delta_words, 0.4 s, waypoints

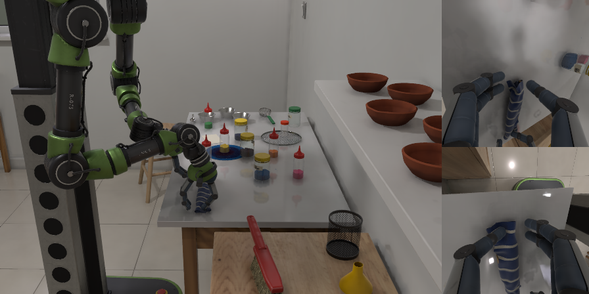R -84 705 1278, -19 98 0, -98 -19 -2, 31, tips 0 -25 145, 12 23 147, -12 23 147. L -97 682 1487, 53 85 0, 85 -53 1, 35, tips 0 27 145, 12 -25 147, -12 -26 147. Base. Camera 728, 0 37 93, 100 1 0

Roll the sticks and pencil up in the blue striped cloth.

R right 0 open 1t500499500i500500500m500500500 L right 6 up 12 away 7 tipleft 9 open 5t500502500i500497500m500497500 B500500500
